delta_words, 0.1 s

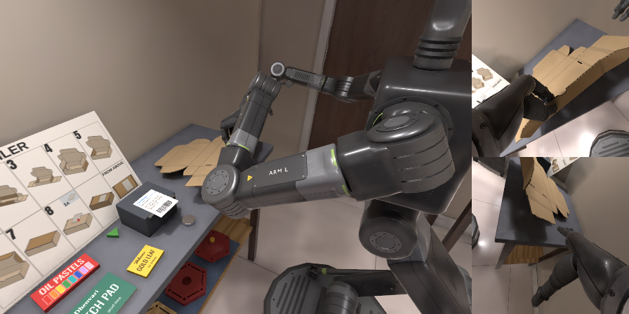R 112 490 1084, 0 100 0, -85 0 -52, 96, tips 16 -27 117, 26 141 100, 4 153 102, -18 145 98, -39 121 87. L 11 421 724, 9 100 -4, 87 -10 -48, 0, tips 16 -39 124, 22 -52 126, 5 -51 125, -12 -48 122, -28 -49 109. Base. Camera 1364, 1 55 84, 100 -1 0

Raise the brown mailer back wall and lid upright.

R right 0t500499499i500500499m501500500r500499500l500501499 L right 9 up 25 tipnear 1 ccw 1 tipright 2 open 1t501483493i498511496m500503499r500502499l500500500 B500500500
